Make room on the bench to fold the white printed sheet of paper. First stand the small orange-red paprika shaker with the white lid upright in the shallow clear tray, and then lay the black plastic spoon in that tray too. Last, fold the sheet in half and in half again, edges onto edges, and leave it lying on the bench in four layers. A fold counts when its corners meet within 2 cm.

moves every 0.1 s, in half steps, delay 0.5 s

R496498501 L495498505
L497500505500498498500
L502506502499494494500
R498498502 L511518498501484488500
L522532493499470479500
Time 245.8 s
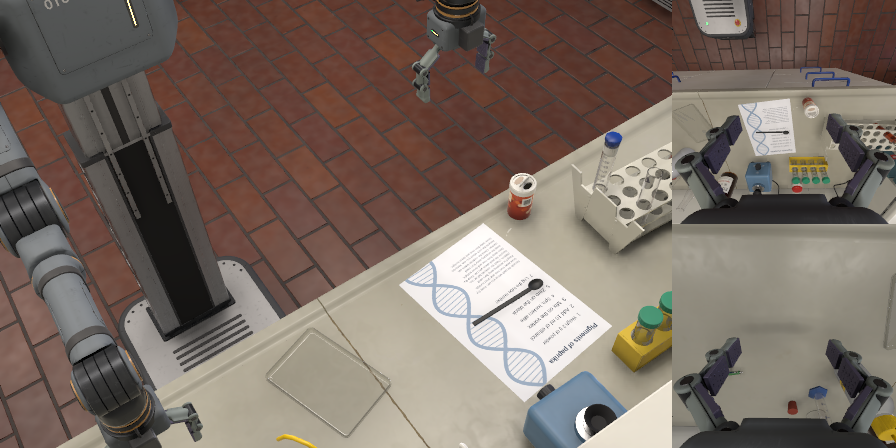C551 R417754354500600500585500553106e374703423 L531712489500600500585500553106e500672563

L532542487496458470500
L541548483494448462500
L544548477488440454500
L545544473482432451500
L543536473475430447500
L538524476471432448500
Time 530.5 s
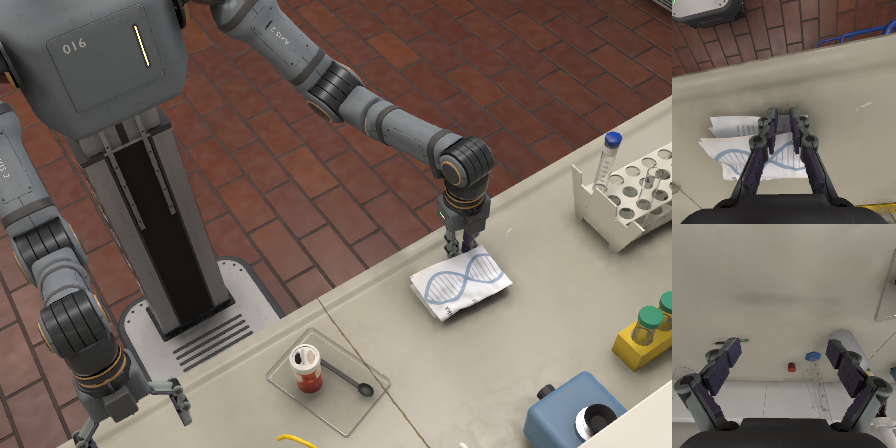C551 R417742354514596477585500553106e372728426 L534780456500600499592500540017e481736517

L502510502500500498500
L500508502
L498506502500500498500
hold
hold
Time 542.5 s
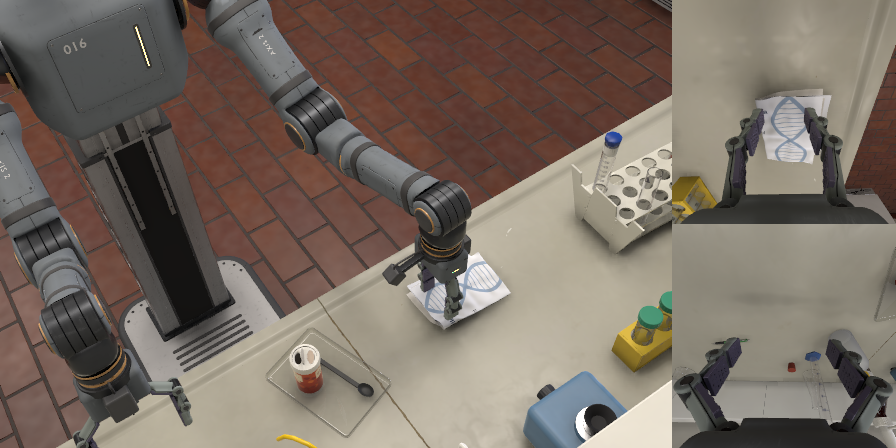C551 R417742354514596477585500553106e372728426 L521772426500600500449500586055e473728491

L498516502
L498512502
L500510502
hold
L500502502500500500497
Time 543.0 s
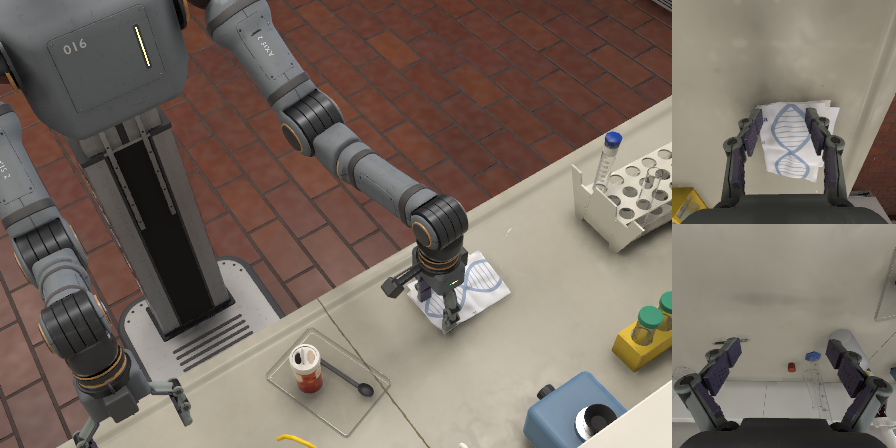C551 R417742354514596477585500553106e372728426 L521778425500600501448500585058e472729490

L498494502500500500508
L497484503
L497472503
L497462503500500500497
L497458503
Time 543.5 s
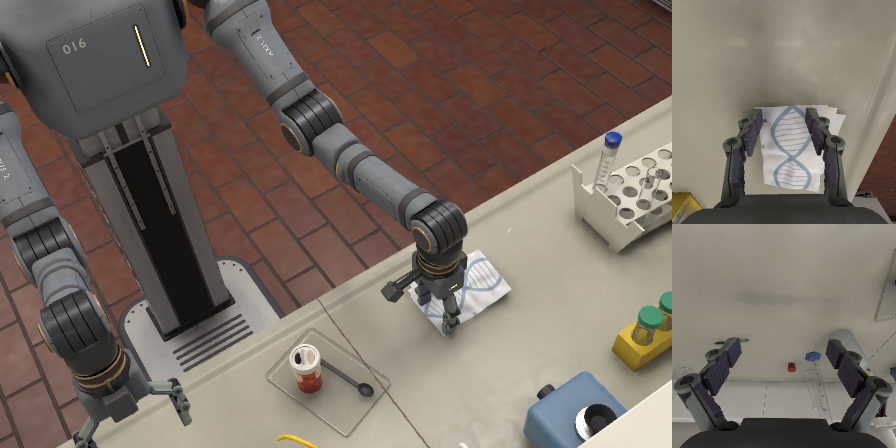C551 R417742354514596477585500553106e372728426 L521781425500600500448500585058e471728490

L496458501
L494466501500500500496
L492474500
L494484501500500500503
L496490501
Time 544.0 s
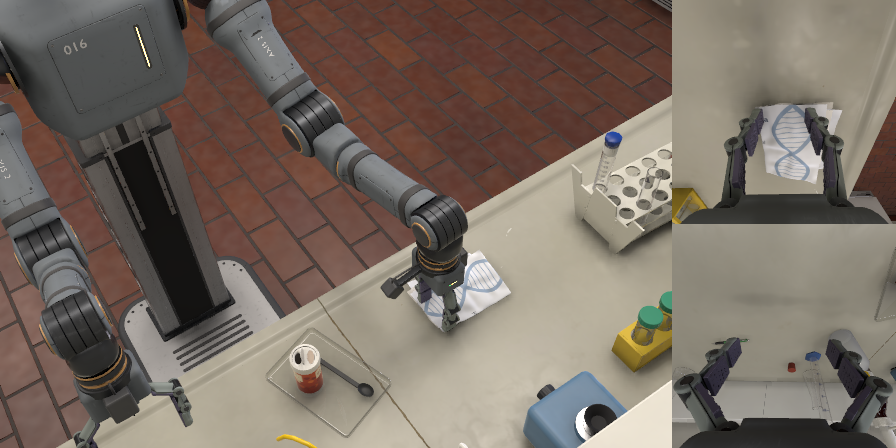C551 R417742353514596477585500553106e372728426 L521777425500600500448500585056e471729490

hold
hold
hold
hold
hold
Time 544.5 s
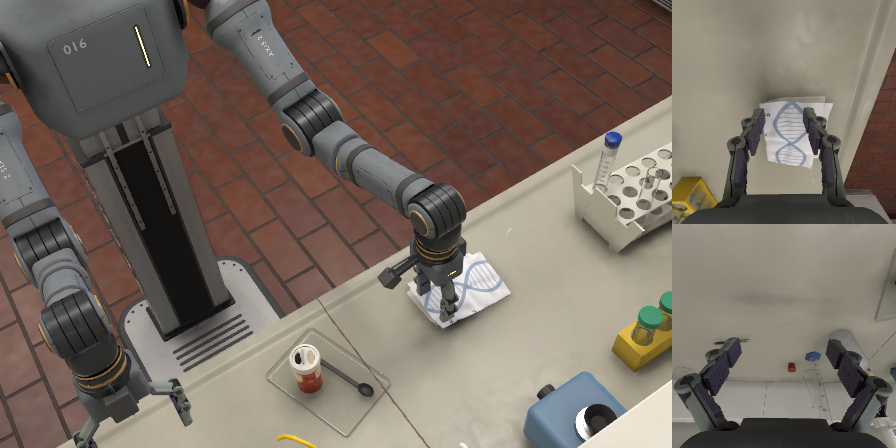C551 R417742353514596477585500553106e372728426 L520771425500600500448500585052e472728490

L494496507498510500464
L491496512498522498500
L486494524497542495500
L481494531495558493500
L478494536495570493500
L477494538495572493500
L478494536495572493500
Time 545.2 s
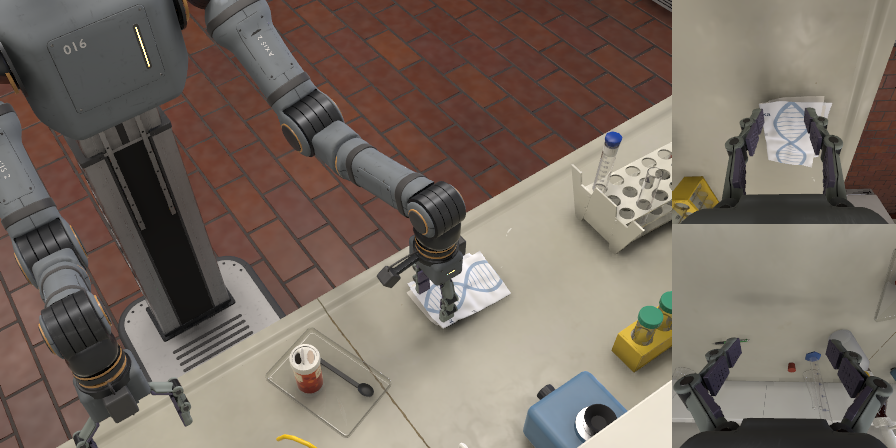C551 R417742353514596477585500553106e372728426 L519770425501600500450500587052e472728490

L478494534497570493500
L476496532497574493500
L479498528499576494500
L480502524501576494500
L481506518503574495500
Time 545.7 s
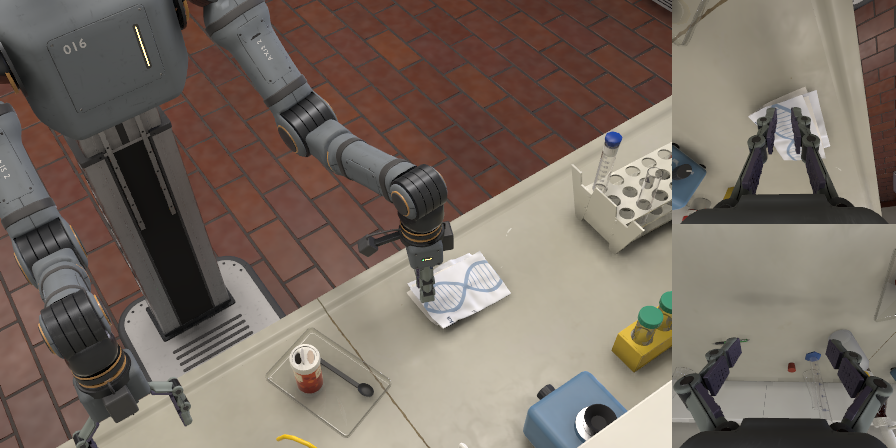C551 R417742354514596477585500553106e372728426 L516770431505600495492505600019e469736497

L480508514505574495500
L481510510505576495500
L482512508507570495500
L484514509507560497500
L488518506508540500500
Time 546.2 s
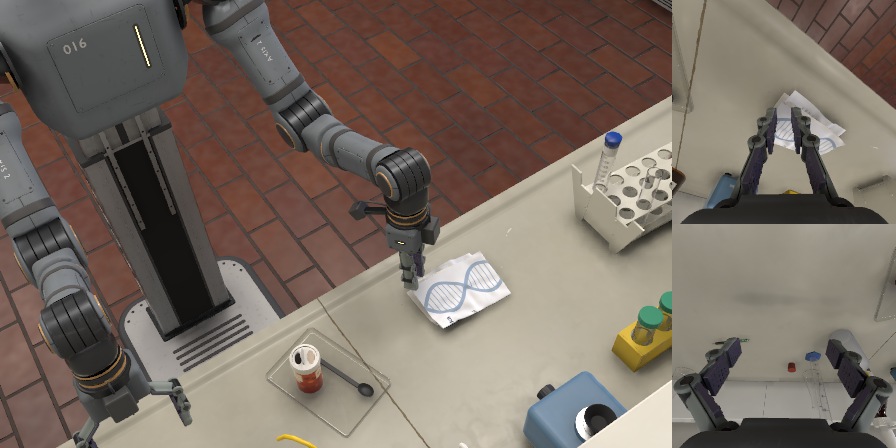C551 R417742354514596477585500553106e372728426 L511769437506599491545505589019e467742505

L495522505510524500500
L498526500512510501500
L500528498512504501500
L498524498510500500500
L500516500
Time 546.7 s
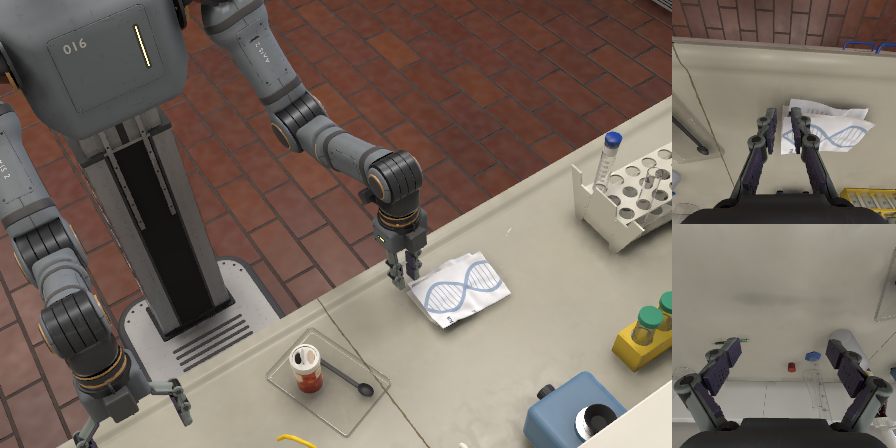C551 R417742354514596477585500553106e372728426 L508772439504600493582501557019e464744507

L498506502
L500502502502500500500
hold
hold
hold
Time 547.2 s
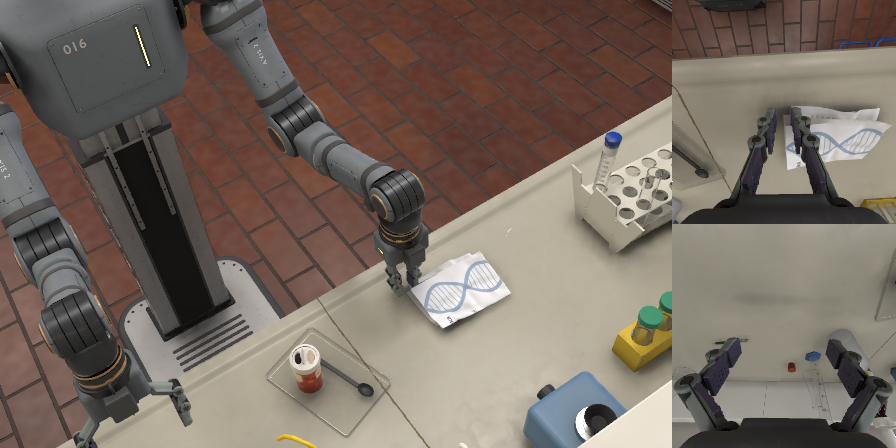C551 R417742353514596477585500553106e372728426 L508778439503600501586497550019e463743504

hold
hold
L498500502
hold
L498502502
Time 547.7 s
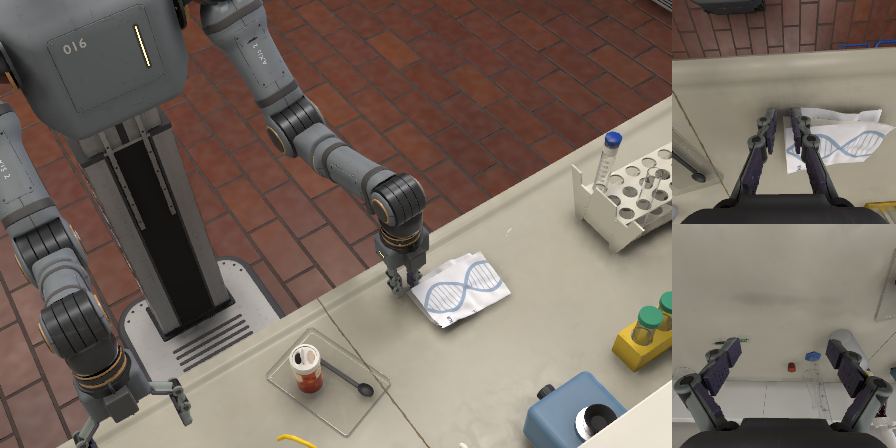C551 R417742354514596477585500553106e372728426 L508779438503600502586497550019e463743503

L498504502
L498504502
L500504502
L500504502500500498500
hold
L498498502500500500500
hold
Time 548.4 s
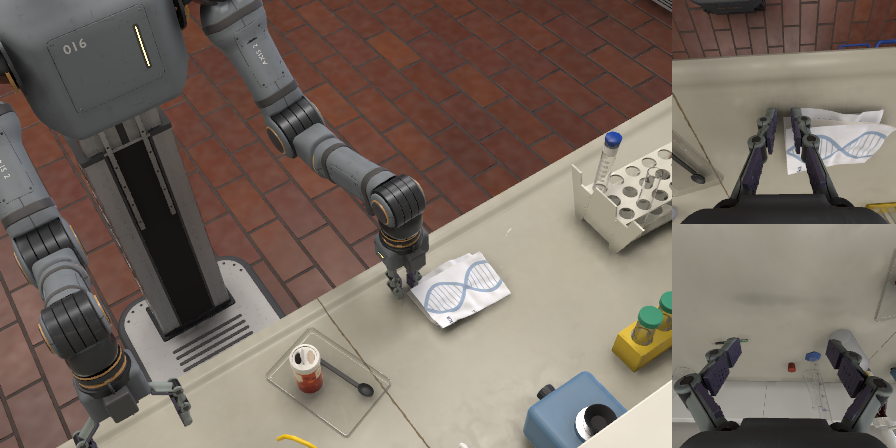C551 R417742353514596477585500553106e372728426 L508780438503600502586496550019e462743503

hold
hold
hold
hold
L501500504500500498495
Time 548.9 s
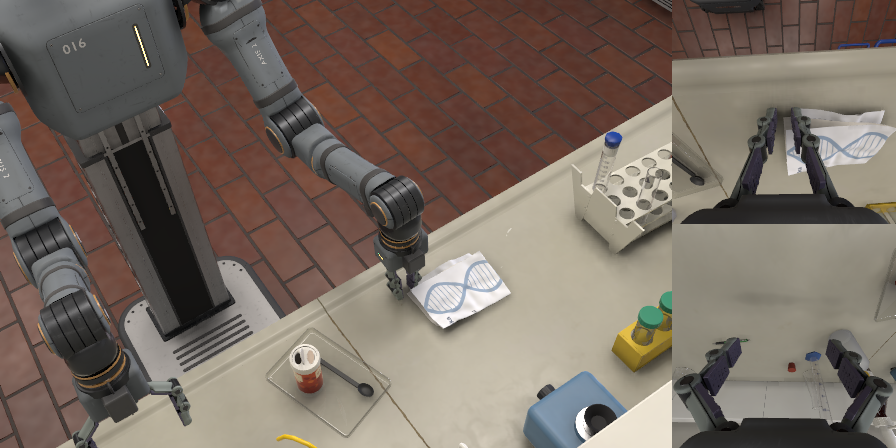C551 R417742354514596477585500553106e372728426 L508780438503600502586496550019e462743503

L503500505501500496490
L505502507
L505502507
L505500505
hold
L502500502
L500500502498500502500
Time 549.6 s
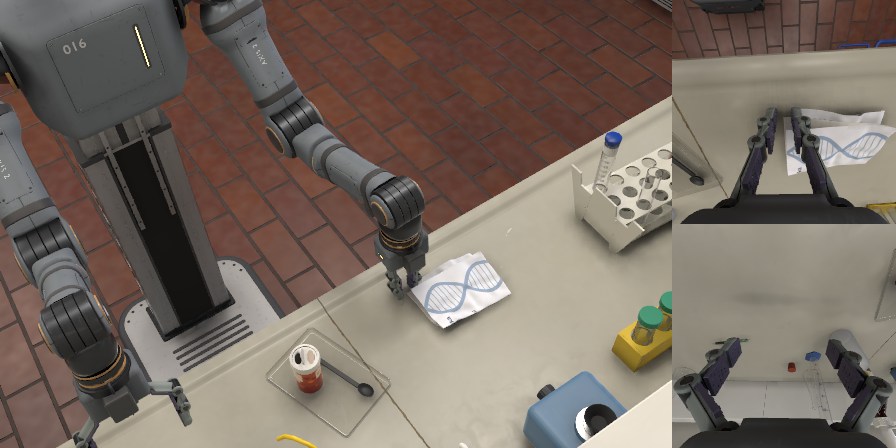C551 R417742354514596477585500553106e372728426 L508780439504600502586496550019e462743503

L500498502494500507500
L502498502491500514500
L503498505487500522500
L503496505486500526500
L503498505484500527500
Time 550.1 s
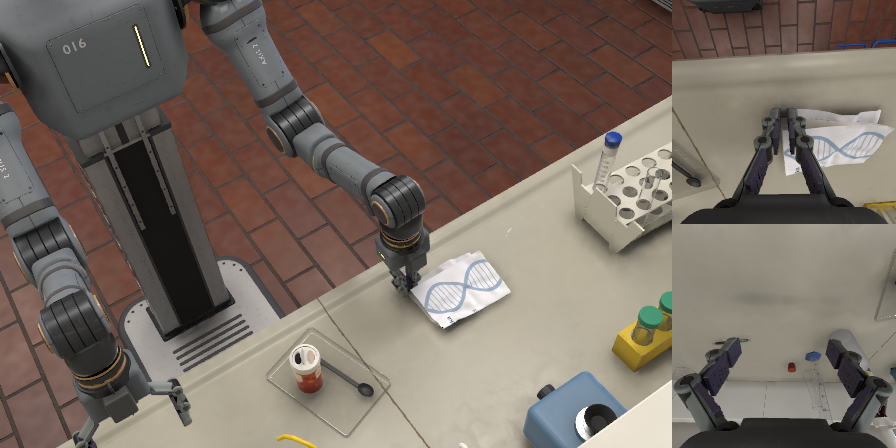C551 R417742354514596477585500553106e372728426 L509780439505600502586495550009e462743504

L503498505483500529500
L505498505483500531500
L505498505483500531500
L505498505482500533500
L503498505481500531500
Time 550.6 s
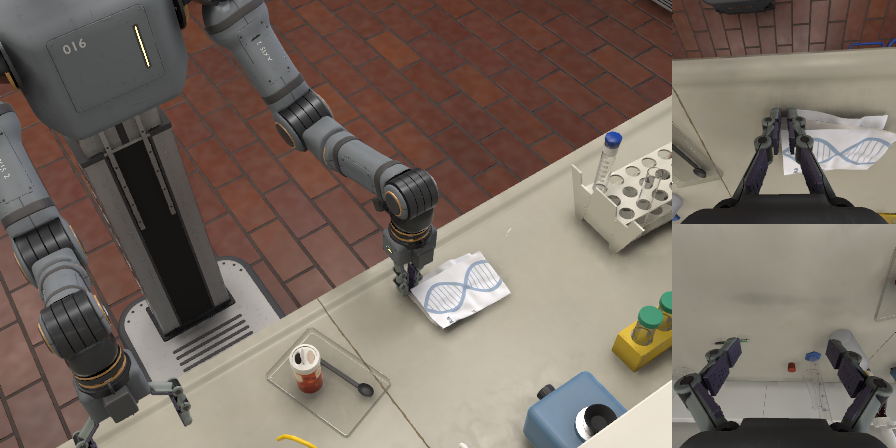C551 R417742354514596477585500553106e372728426 L509780439492600495586509550008e469741508

L503498505480498532500
L503498505481498531500
L503498505483500529500
L503498505486500524500
L502498502491500514500
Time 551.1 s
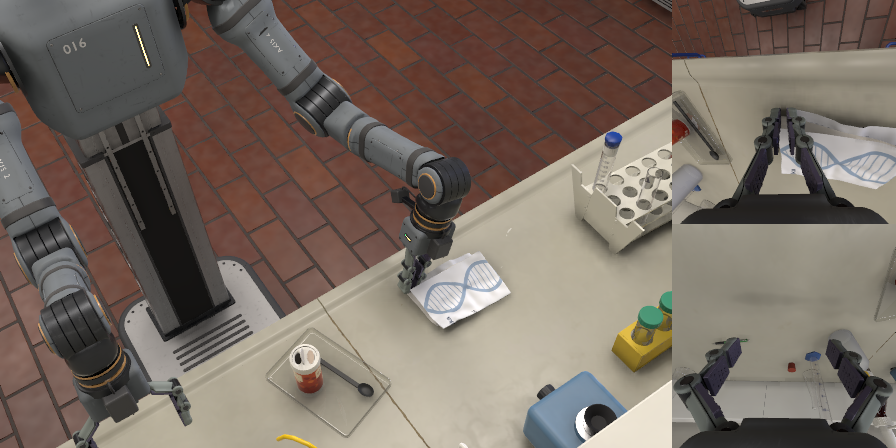C551 R417742354514596477585500553106e372728426 L511780440471594483581534548008e477738513

hold
hold
hold
L496496501500500500508
L494494501500500498500
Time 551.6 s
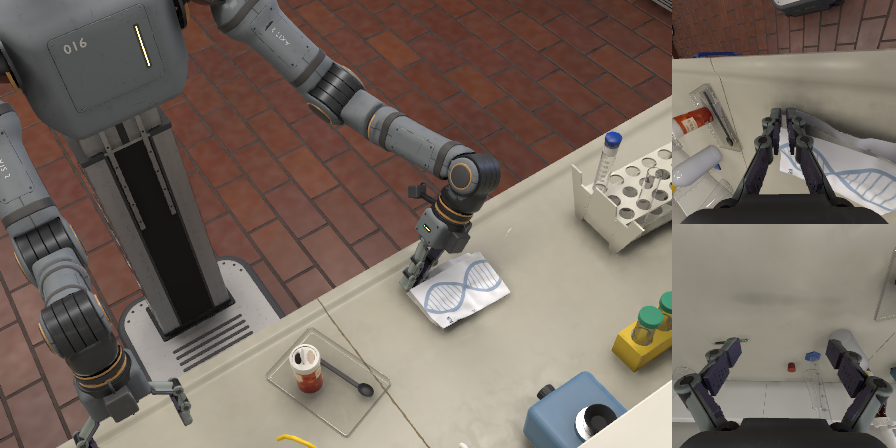C551 R417742354514596477585500553106e372728426 L512779441454584473573554543008e481735515

L492494498507500489500
L490498498513500480500
L489500495519500469500
L489502495521500464500
L489504495523500460500
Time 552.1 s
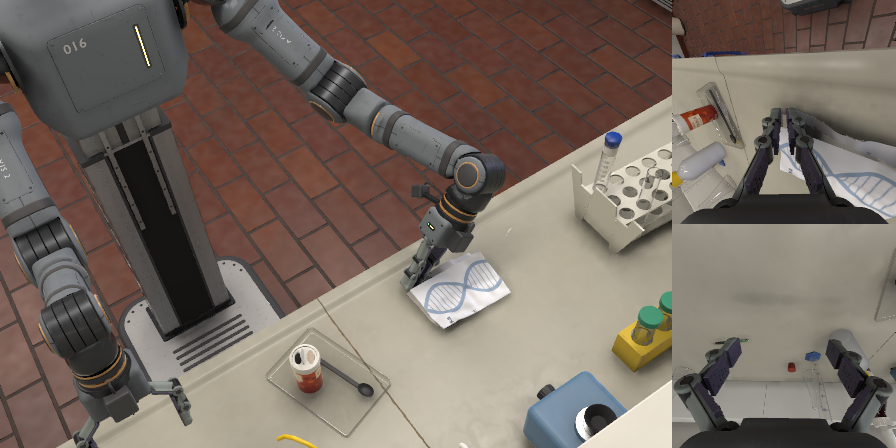C551 R417742354514596477585500553106e372728426 L512779441451582471571557542008e482734515

L491504496524500458500
L491504496524500458500
L490504498524500458500
L490504498523500460500
L492504498522500464500
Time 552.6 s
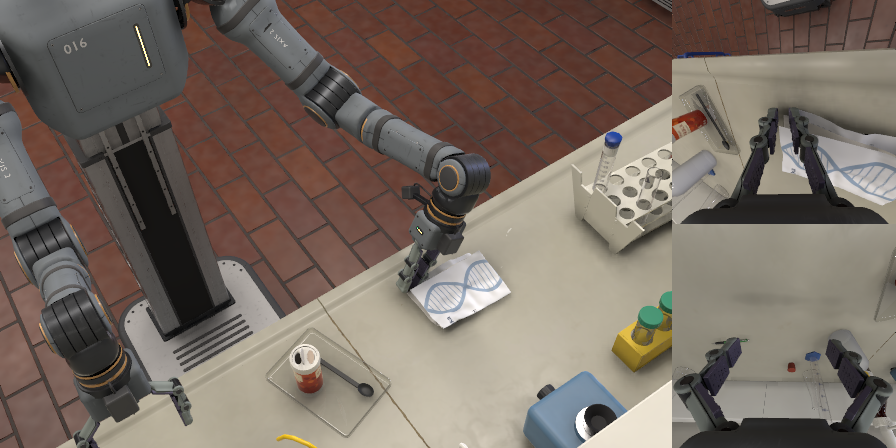C551 R417742354514596477585500553106e372728426 L510779440464591478578542546016e478737514

L494504499519500471500
L496502501513500480496
hold
L501502504503500497493
L505502505
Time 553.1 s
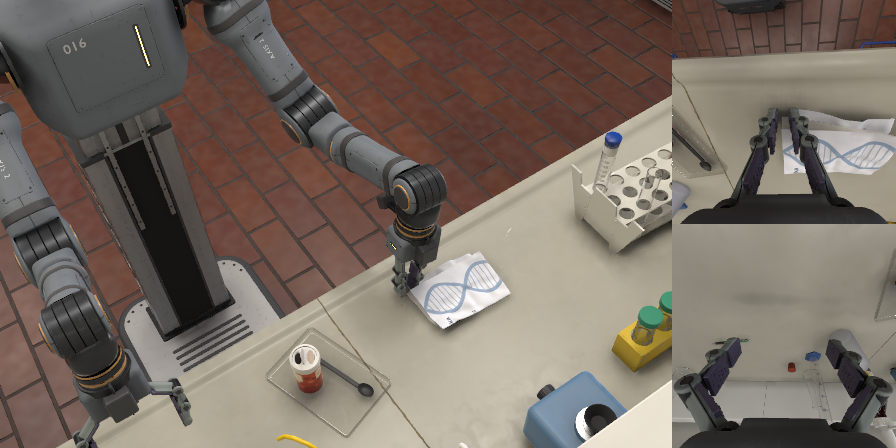C551 R417742354514596477585500553106e372728426 L509780439493600495586509551016e467742507

L507502506
hold
hold
hold
L501498504
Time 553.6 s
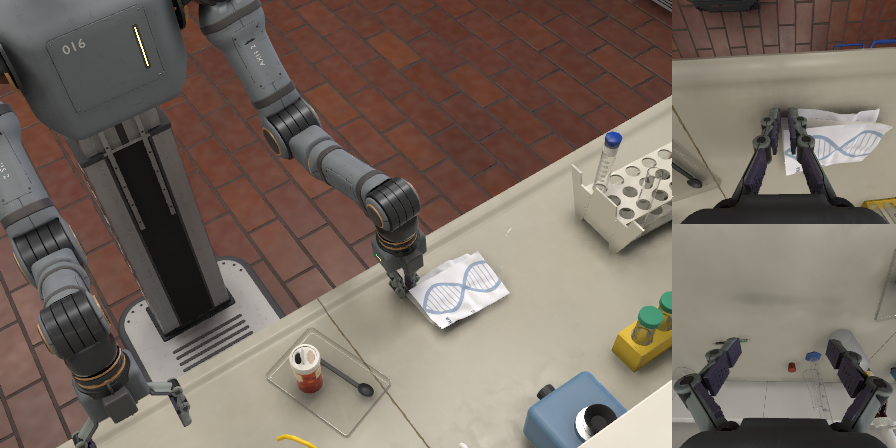C551 R417742353514596477585500553106e372728426 L508780439507600503586493551009e461743503

L501494504
L499486506498500500500
L496478507494500499500
L495468511488500497500
L499460514482502496540
L514452522482502496540
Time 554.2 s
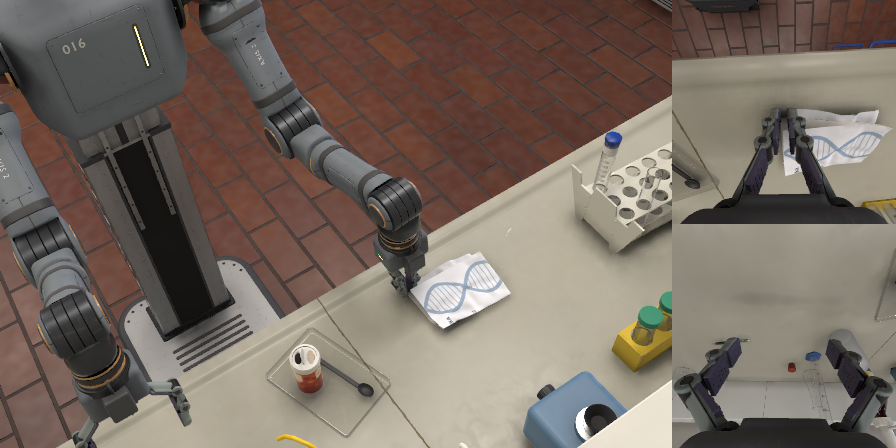C551 R417742353514596477585500553106e372728426 L509780439506600504586493551008e461743503

L531446525482500498540
L545446529486500499540
L549446527486500499540
L544454524490500500536
L533464518492500498500
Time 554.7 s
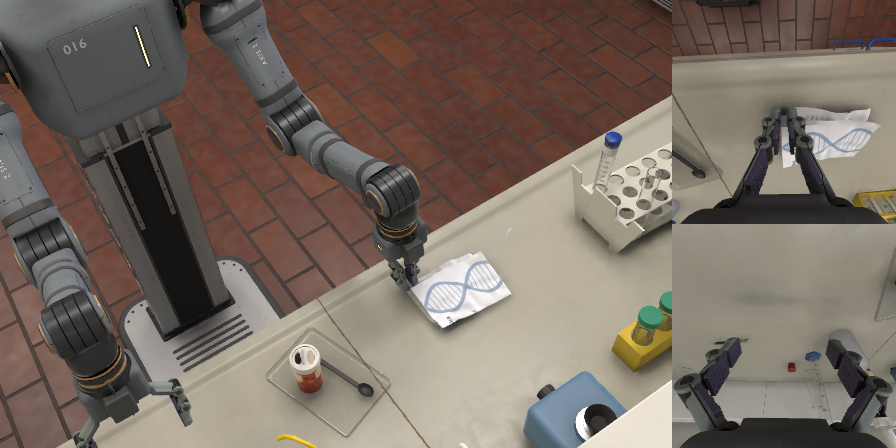C551 R417742353514596477585500553106e372728426 L509775441508600497586495551008e463745509

L520478513
L509486506
L503494503498500500500
L500496502
hold
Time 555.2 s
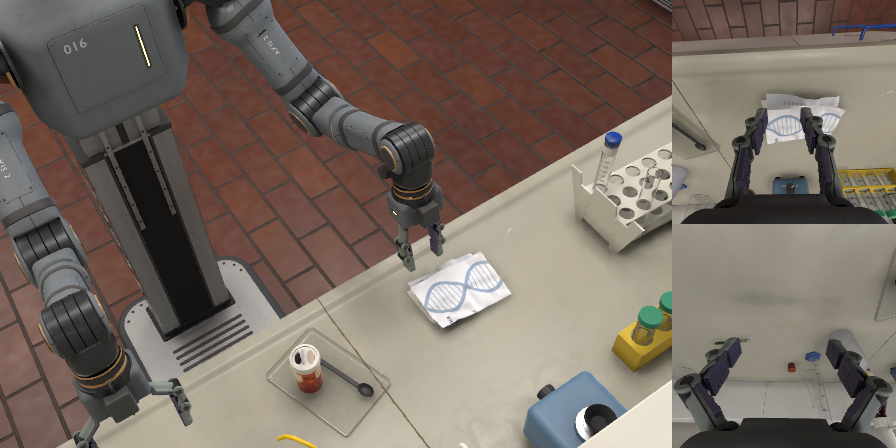C551 R417742354514596477585500553106e372728426 L517765446509599487586499551050e473742517

hold
hold
L500500500500510500460
L502502498500522500460
L507506497500544500460
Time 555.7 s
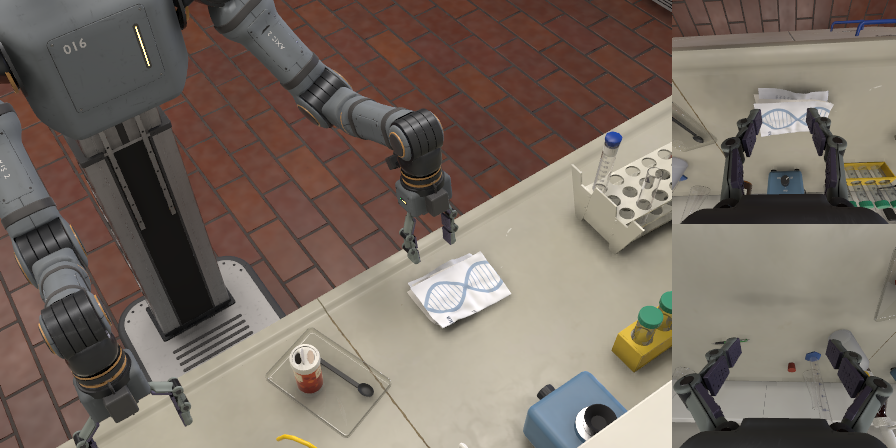C551 R417742354514596477585500553106e372728426 L520763447510598485586499551060e476740519

L511510498500560500500
L513512499500570500467
L515514499500572500500
L513512499500574500500
L513512497500576498500
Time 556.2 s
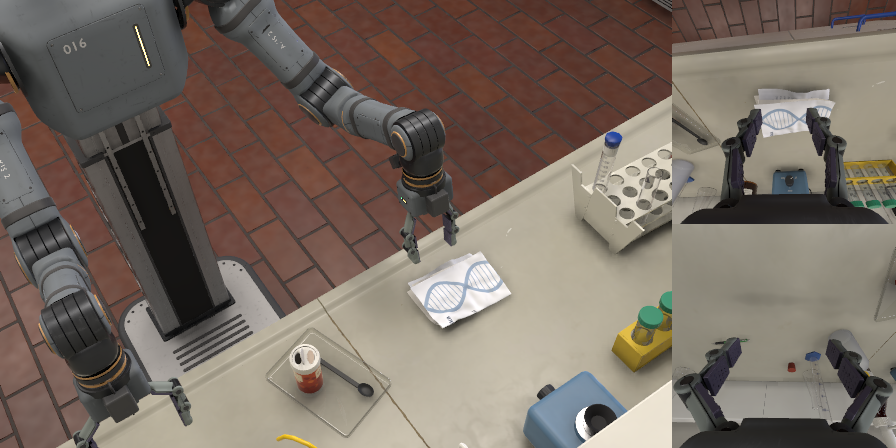C551 R417742354514596477585500553106e372728426 L520763447508598484590500545057e476740519

L513512497498576498500
L513514497498576498500
L513512497498574500500
L513512499500572500500
L513512499500574500500
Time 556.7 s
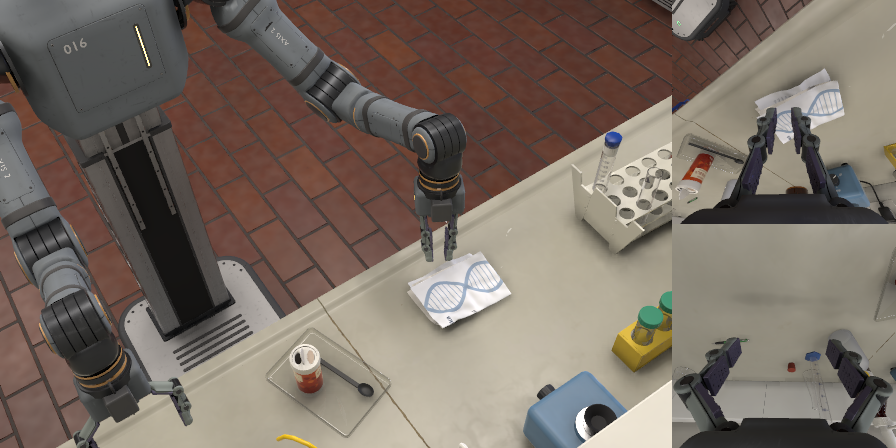C551 R417742354514596477585500553106e372728426 L523766446499598482600500495019e479738519

L513514499500576498500
L511516498500570498500
L509516498498558498500
L504522499498536500500
L502526502500520500500
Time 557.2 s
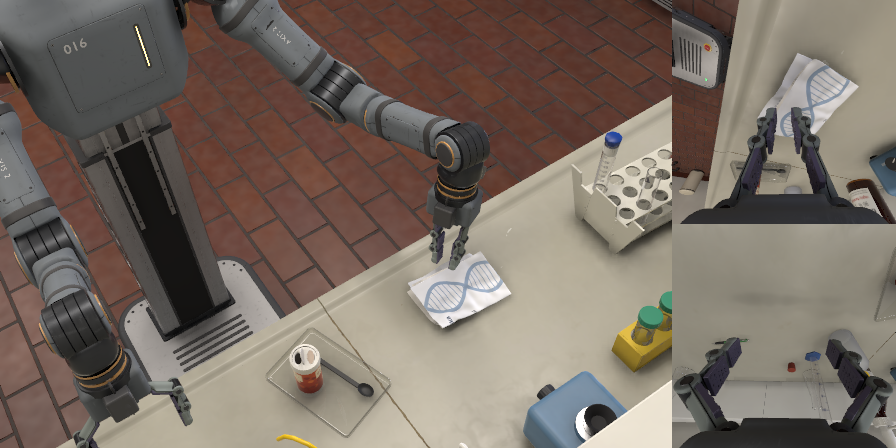C551 R417742354514596477585500553106e372728426 L527769445490598485583500444019e482734515

L500530502
L498530502
L498524502
L498518502
hold
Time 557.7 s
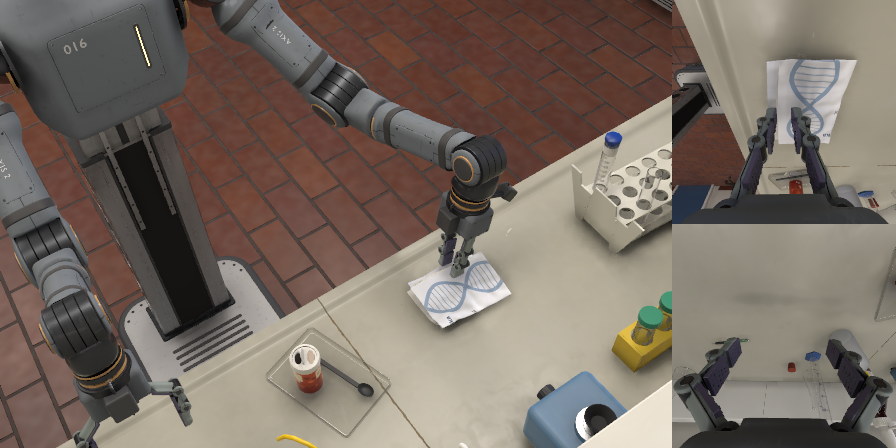C551 R417742354514596477585500553106e372728426 L529774445485598490553500415019e483731510

L498504502
hold
hold
hold
L498500502500496500500
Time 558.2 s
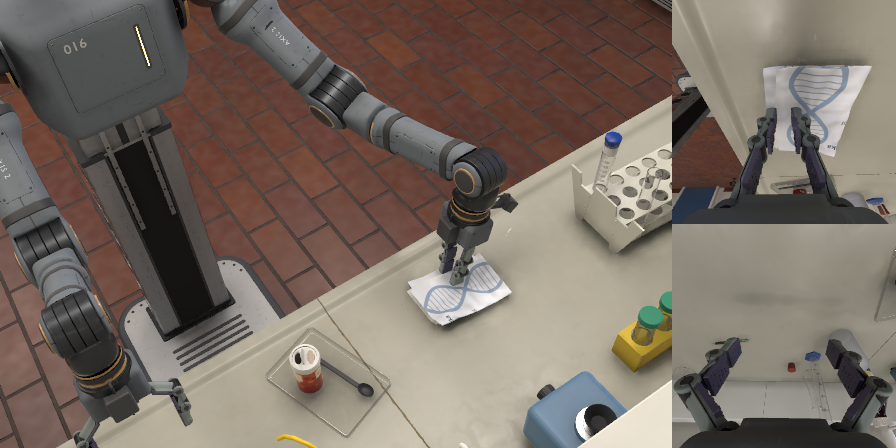C551 R417742354514596477585500553106e372728426 L529779445484598491551500414019e482732509

L498500502500490500500
L498500502500486500500
L500500502500484500500
L500500500500480500500
L500500500500474500500
L500500500500470500500
L500500500500468500500
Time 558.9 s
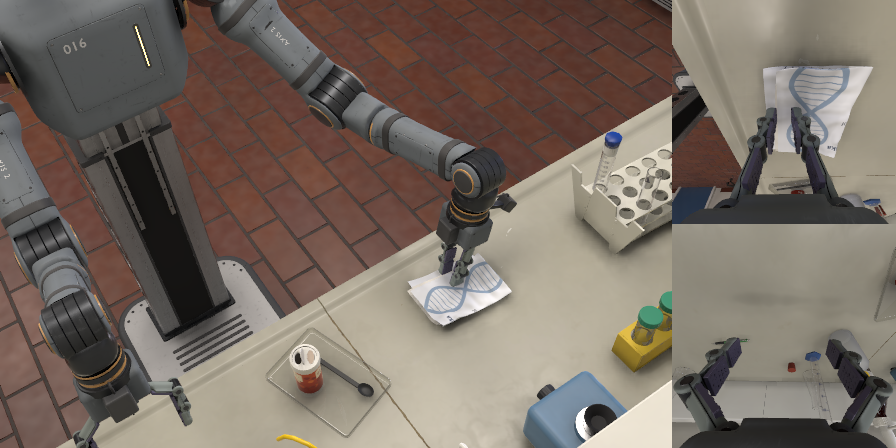C551 R417742354514596477585500553106e372728426 L529780445485598490554500416019e482732509

L500500500500464500500
L500500500500462500500
L500500500500460500500
L500500500500460500500
L500500500500460500500
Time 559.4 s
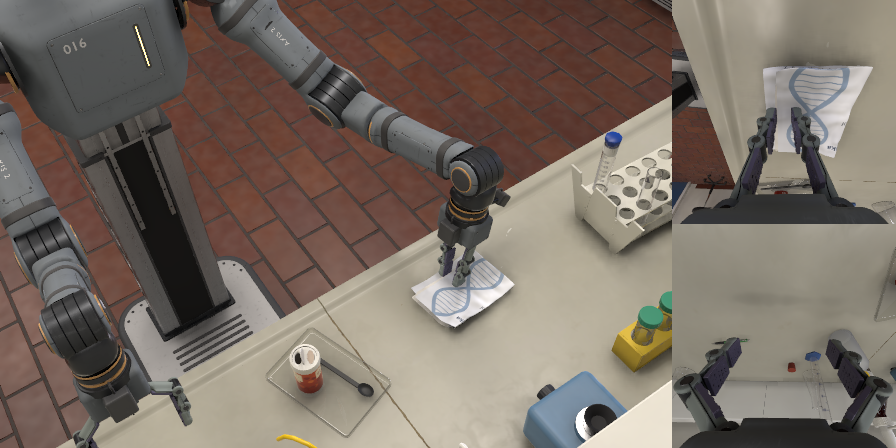C551 R417742354514596477585500553106e372728426 L529780444487598488567500425019e482733510

L500500500500460500500
L500500500500460500500
L500500500500462500500
L500500500500462500500
L500500500500464500500
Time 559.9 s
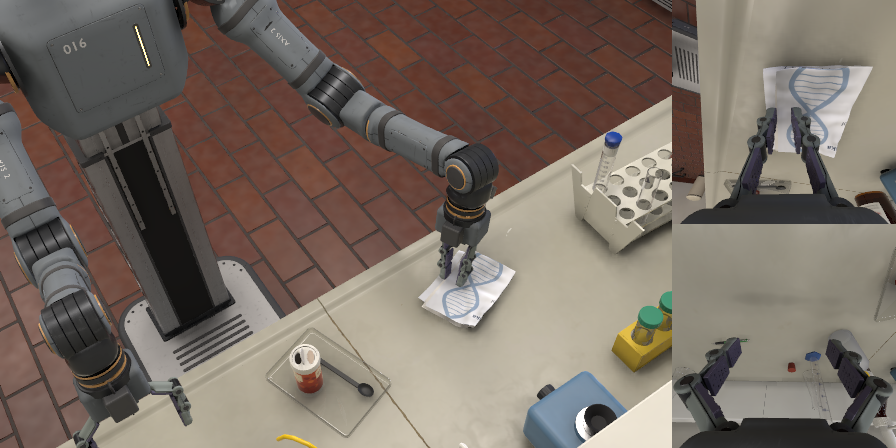C551 R417742354514596477585500553106e372728426 L530780444491598485584499446019e481734513

L500500500500464500500
L500500500500464502500
L500500500500462502500
L502500500500462500500
L500500500500460500500
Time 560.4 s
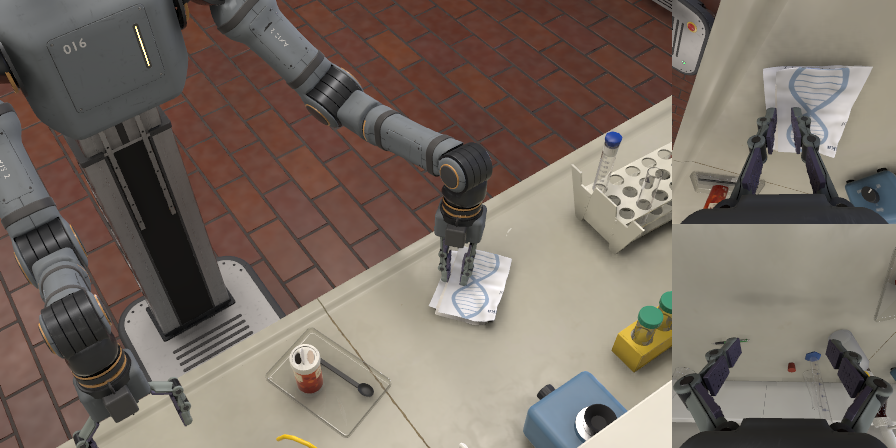C551 R417742354514596477585500553106e372728426 L530780443496598483596499471019e480736514

L500500502500460500500
L500500502500460500500
L500500502500460500500
L500500502500460500500
L500500502500460500500
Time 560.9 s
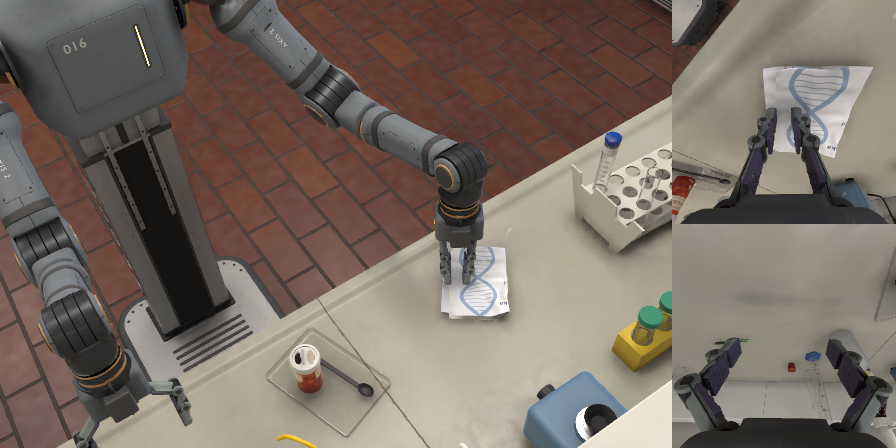C551 R417742354514596477585500553106e372728426 L531780443501598482600499500019e479737515

L500500502500460500500
L500500502500462500500
L499500504500462500500
L499500504500462500500
L499500504500462502500
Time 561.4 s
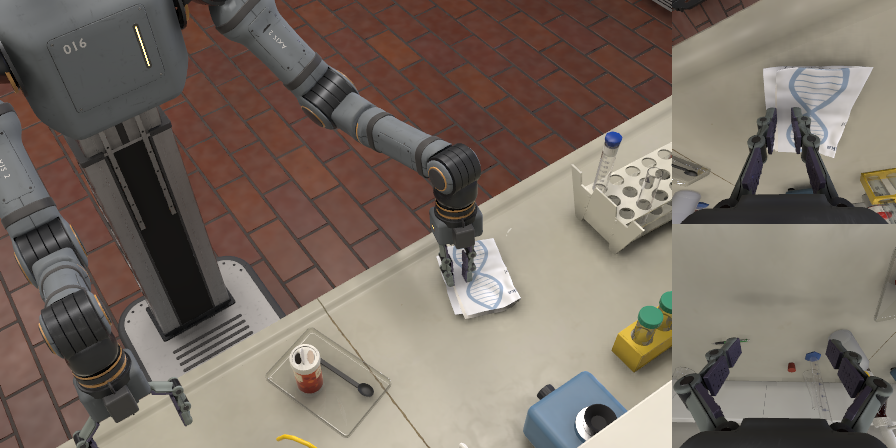C551 R417742354514596477585500553106e372728426 L531780443505598483597499526019e478738515

L499500504500464502500
L499500504500466500500
L497500503500468500500
L497500505500472500500
L497500505500478500500
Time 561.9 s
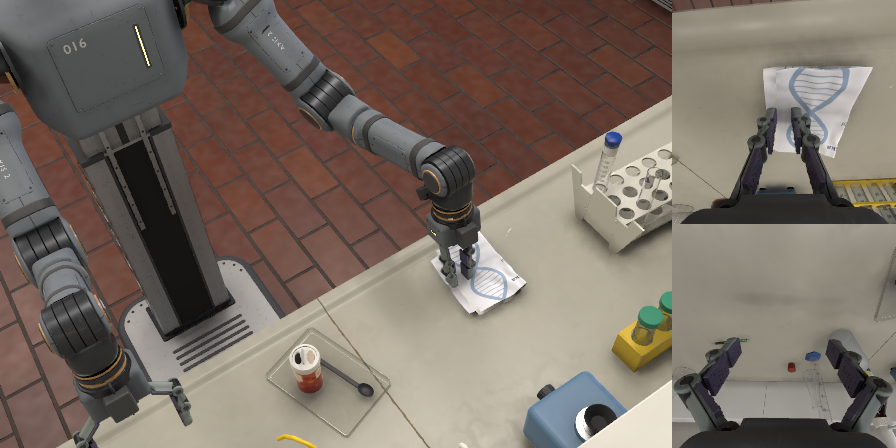C551 R417742354514596477585500553106e372728426 L532780443510598485586499551019e477739515

L499500504500484500500
L499500504500486500500
hold
hold
hold
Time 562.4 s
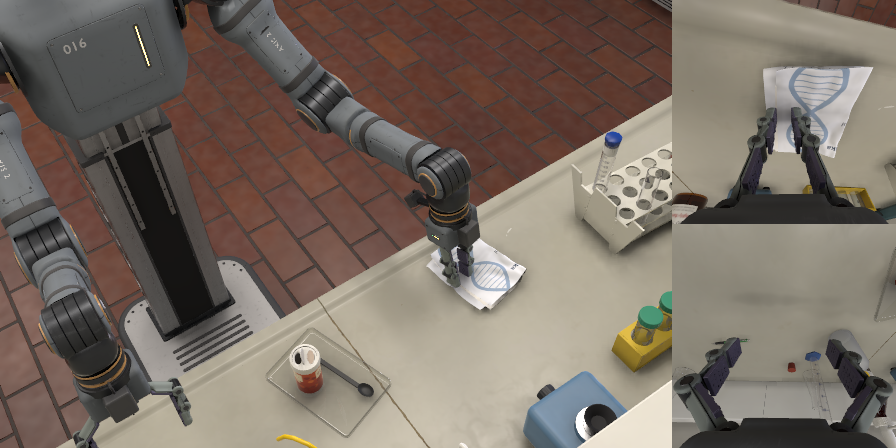C551 R417742354514596477585500553106e372728426 L532780444513598488572499570019e476739514

hold
L495500503
L493500505
L488500506
L484500509
L482500508
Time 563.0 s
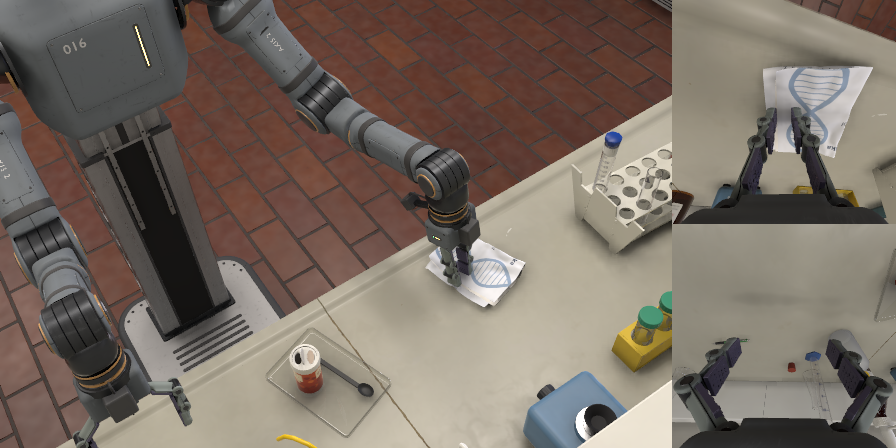C551 R417742354514596477585500553106e372728426 L532780444514598489566499575019e475739514

L479500510
L479500510500502500500
L479500510
L481500510
L482500508
L484500507
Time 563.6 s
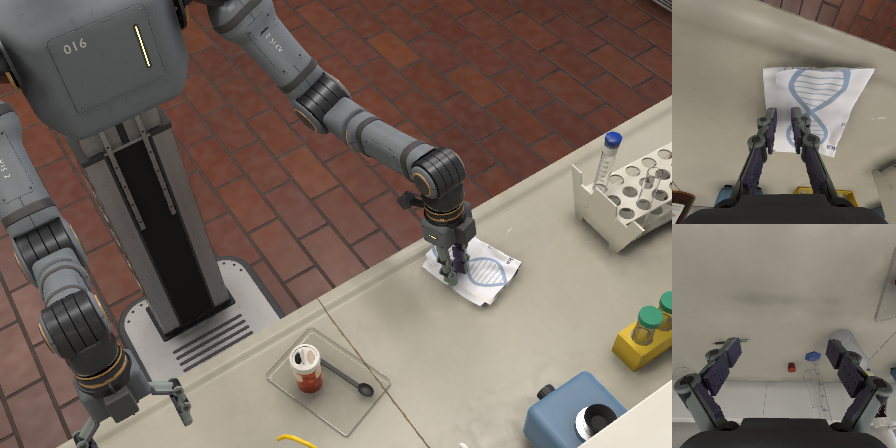C551 R417742354514596477585500553106e372728426 L530780445514598489566499575019e474740516

L487500505
L491500504
L495500503
hold
hold
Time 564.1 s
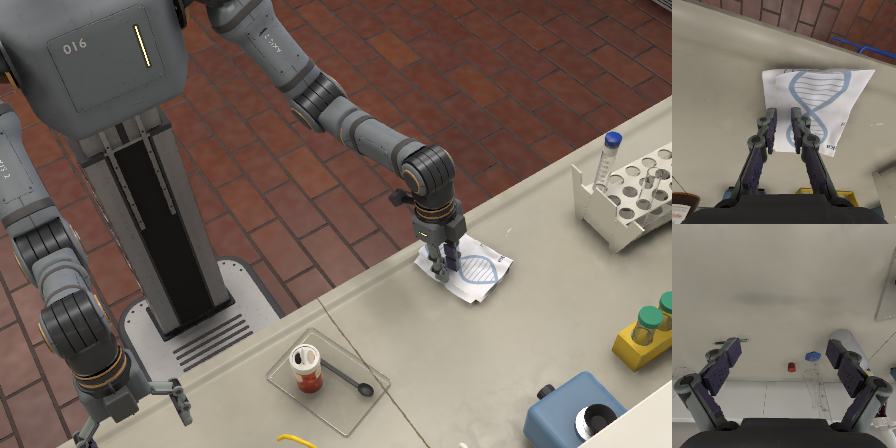C551 R417742354514596477585500553106e372728426 L527780447514598489567499574019e473742518

L495500503500502502500
L493500505500504502500
L488500506500506500500
L486500509498508500500
L484500509498510500500
L483500511500512500500
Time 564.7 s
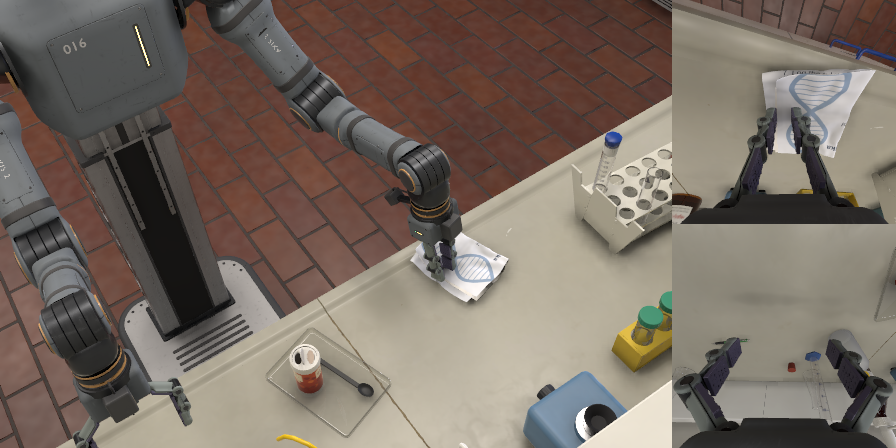C551 R417742354514596477585500553106e372728426 L525780447514598489567499574019e472743519

L481500510500512500500
L481500510500512500500
L484500509500514500500
L486500509500514500500
L488500510500516502500
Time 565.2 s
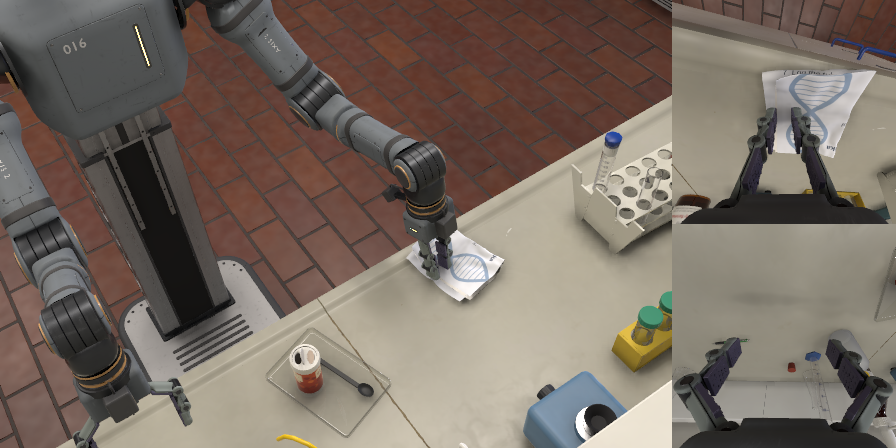C551 R417742354514596477585500553106e372728426 L523780448513598487571499570019e472743521

L486500509500516502500
L486500509500516502500
L488500510500514500500
L490500508500512500500
L490500506500510500500
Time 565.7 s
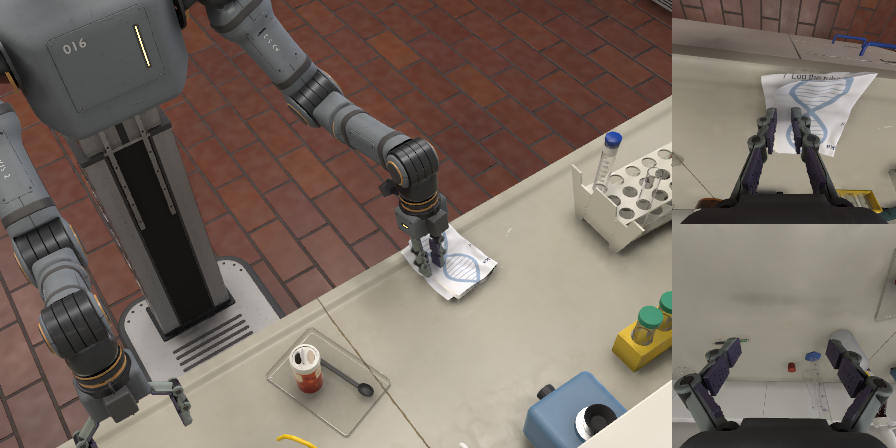C551 R417742354514596477585500553106e372728426 L520780450512598486577499563019e471744524

hold
hold
hold
L500500500
L503500497
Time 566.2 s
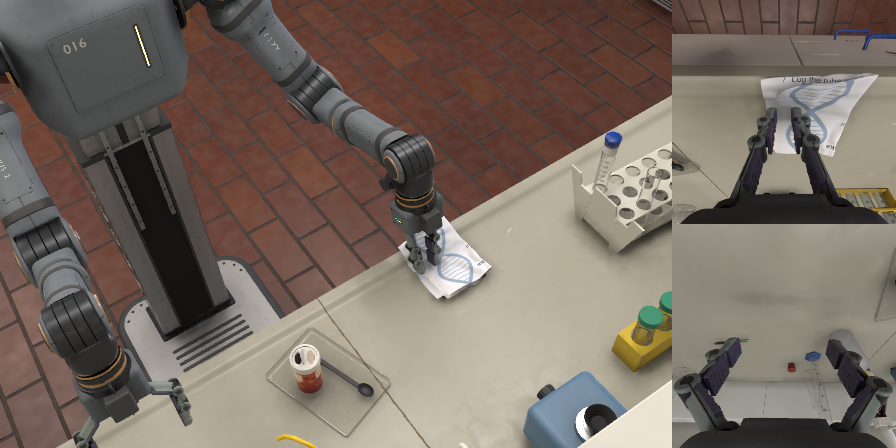C551 R417742354514596477585500553106e372728426 L518780451511598485584499555019e471745527

L506500491
L507500485
L510500482
L513500478
L517500471
L520500466
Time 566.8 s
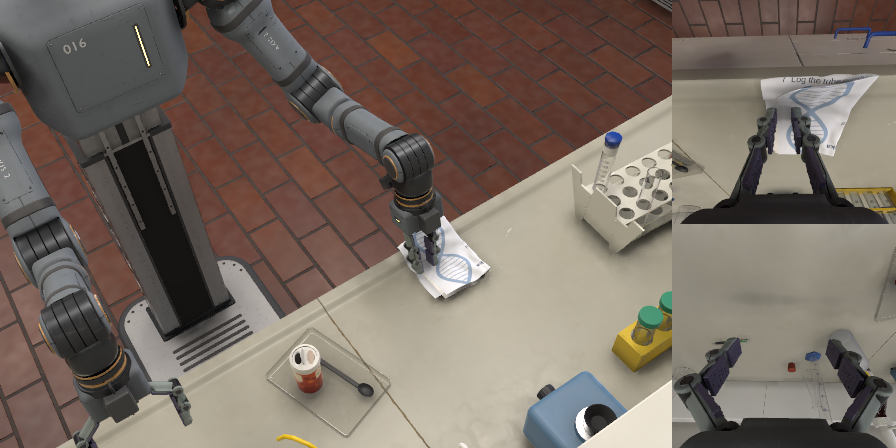C551 R417742354514596477585500553106e372728426 L518780451510598485585499553019e471745526

L523500462
L523500460
L523500462
L522500464
L520500468
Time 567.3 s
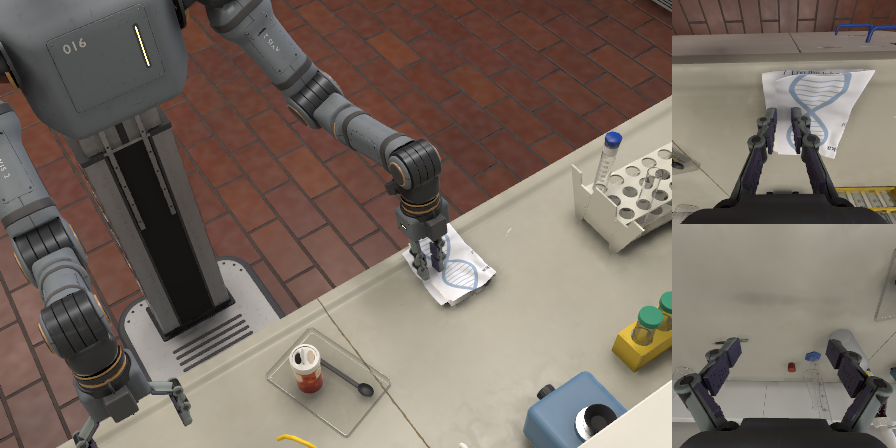C551 R417742354514596477585500553106e372728426 L520780447510598485585500553019e471744522

L517498471
L511496480
L507488487500500500540
L501476496500500500540
L496462499500500500540
